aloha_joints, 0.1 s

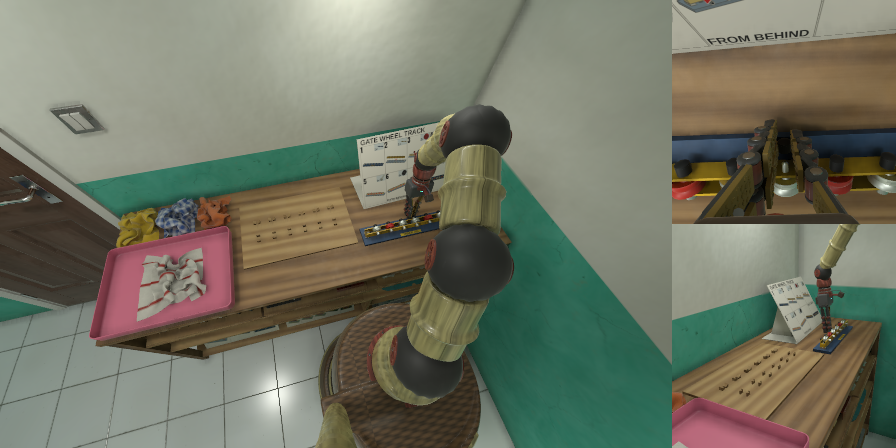R joints 27 32 35 77 -5 43 -23, 545 -284 39, -14 0 -99, 0 -100 0, 14. Torso joints 257. Base. Camera 45 171 934, 50 -13 -86, -25 -97 0
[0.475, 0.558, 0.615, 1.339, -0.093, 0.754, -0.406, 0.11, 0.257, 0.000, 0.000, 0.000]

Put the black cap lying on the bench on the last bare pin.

[0.477, 0.556, 0.616, 1.341, -0.091, 0.751, -0.409, 0.22, 0.257, 0.000, 0.000, 0.000]
